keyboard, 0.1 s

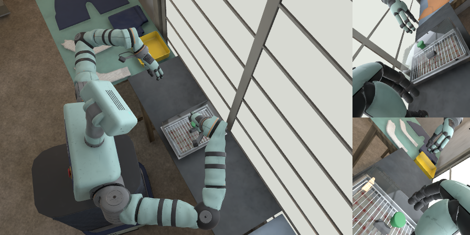R 75 1139 506, 1 100 3, -46 -2 89, 64, tips 13 1 105, 18 78 106, 3 78 106. L -100 1139 752, 12 99 -8, -82 15 56, 22, tips 13 -22 104, 18 -56 105, 3 -57 105. Base. Camera 1308, 0 90 43, 100 1 0

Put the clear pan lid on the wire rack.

R> d2 r3 s10
